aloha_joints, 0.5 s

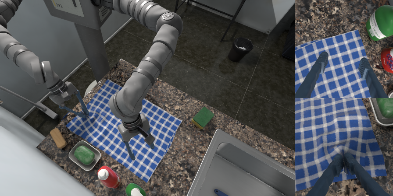R joints 87 -10 -97 65 -105 58 -16, 540 299 31, 13 53 -84, 97 -24 0, 2. L joints 112 65 -120 78 -126 85 42, 606 613 89, 26 32 -91, 78 -63 0, 70. Camera 744 660 774, -46 -14 -87, -36 93 4
[1.950, 1.138, -2.094, 1.369, -2.193, 1.475, 0.733, 0.56, 1.515, -0.182, -1.696, 1.132, -1.837, 1.010, -0.285, 0.02]

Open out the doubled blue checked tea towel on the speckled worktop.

[1.950, 1.138, -2.094, 1.369, -2.193, 1.475, 0.733, 0.56, 1.578, -0.114, -1.559, 1.343, -1.907, 0.922, -0.103, 0.00]
